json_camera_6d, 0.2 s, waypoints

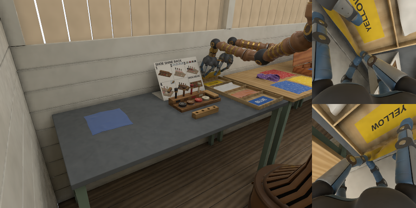R 622 -313 1925, -12 79 61, -70 -50 51, 0, tips 0 3 175, 123 0 175, 1 22 175, -123 0 175. L 451 -266 1824, -12 79 60, 76 46 -46, 0, tips 0 -4 177, 128 0 172, -1 -24 175, -35 0 179. Base. Camera 640, -1 -91 -42
{"right": {"position": [0.622, -0.313, 1.925], "rotation": [-0.702, 0.362, -0.614, -0.702, -0.500, 0.507], "gripper": 0.000, "thumb": [0.000, 0.003, 0.175], "index": [0.123, 0.000, 0.175], "middle": [0.001, 0.022, 0.175], "ring": [-0.123, 0.000, 0.175]}, "left": {"position": [0.451, -0.266, 1.824], "rotation": [0.637, -0.403, 0.657, 0.762, 0.458, -0.458], "gripper": 0.000, "thumb": [0.000, -0.004, 0.177], "index": [0.128, 0.000, 0.172], "middle": [-0.001, -0.024, 0.175], "ring": [-0.035, 0.000, 0.179]}, "base": [0.000, 0.000, 0.000]}

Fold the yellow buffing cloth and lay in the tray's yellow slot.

{"right": {"position": [0.622, -0.314, 1.924], "rotation": [-0.702, 0.361, -0.614, -0.702, -0.497, 0.510], "gripper": 0.000, "thumb": [0.000, 0.005, 0.173], "index": [0.129, 0.000, 0.170], "middle": [0.000, 0.018, 0.173], "ring": [-0.129, 0.000, 0.170]}, "left": {"position": [0.451, -0.265, 1.823], "rotation": [0.637, -0.405, 0.656, 0.763, 0.451, -0.462], "gripper": 0.001, "thumb": [0.000, -0.008, 0.175], "index": [0.129, 0.000, 0.171], "middle": [0.000, -0.018, 0.173], "ring": [-0.036, 0.000, 0.179]}, "base": [0.000, 0.000, 0.000]}
